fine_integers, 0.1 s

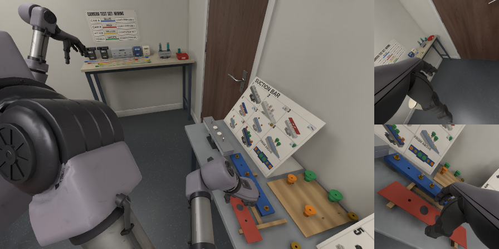R 316 -471 37, 0 0 -100, 54 -84 0, 65, tips 15 7 125, 24 87 126, 5 87 125, -11 41 66, -27 38 59. L 592 425 346, 0 0 -100, -100 0 0, 96, tips 15 12 123, 26 -105 124, 5 -106 125, -16 -106 122, -40 -102 103. Base. Camera -51 -409 623, 74 27 -62, 35 -94 1
31622,-47091,3721,30153,8806,1,6543,1504,687,12463,2417,8729,12556,500,8730,12546,-1136,4060,6568,-2706,3770,5940,59238,42516,34591,-22215,22212,1,9600,1501,1198,12309,2592,-10543,12443,500,-10620,12530,-1612,-10634,12168,-3973,-10203,10318,0,0,0

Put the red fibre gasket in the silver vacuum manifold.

31642,-47097,2764,30151,8799,20,6374,1504,904,12411,2426,8630,12508,500,8533,12545,-1153,4057,6577,-2708,3769,5948,59246,42524,34601,-22222,22209,1,9600,1501,1198,12309,2592,-10543,12443,500,-10620,12530,-1612,-10634,12168,-3972,-10203,10318,17,7,1
